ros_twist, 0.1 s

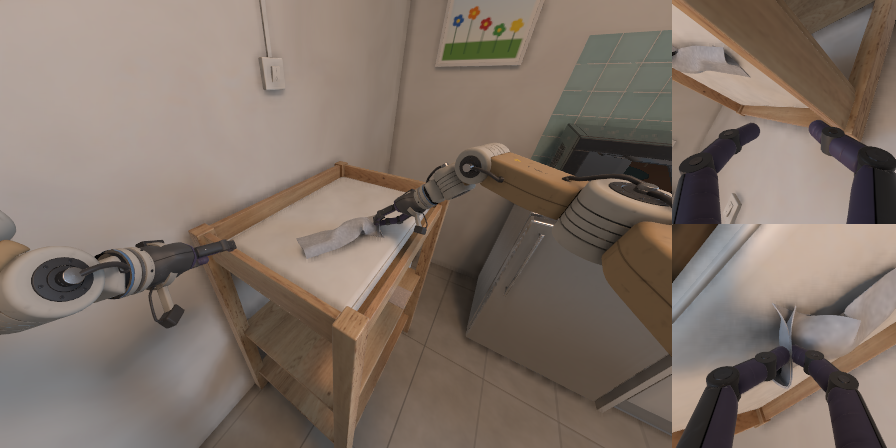R 652 -248 937, 50 46 -73, -16 88 45, 0, tips 0 -2 144, 0 10 149. L 487 158 1014, 79 -30 -54, 6 91 -42, 46, tips 0 32 146, 0 -31 146. Head -10 33. Camera 118 -17 1304, 82 -15 -55, -17 -98 0

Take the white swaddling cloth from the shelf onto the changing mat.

right_twist: {linear: {x: 0.014, y: -0.035, z: -0.025}, angular: {x: 0.07, y: -0.16, z: -0.14}}
right_gripper: {position: 0.000}
right_thumb: {thumb_x: 0.000, thumb_y: 0.000, thumb_z: 0.000}
right_index: {index_x: 0.000, index_y: 0.000, index_z: 0.000}
left_twist: {linear: {x: 0.000, y: -0.001, z: 0.000}, angular: {x: 0.00, y: 0.00, z: 0.00}}
left_gripper: {position: 0.046}
left_thumb: {thumb_x: 0.000, thumb_y: 0.000, thumb_z: 0.000}
left_index: {index_x: 0.000, index_y: 0.000, index_z: 0.000}
head: {pan: 0.00, tilt: 0.00}
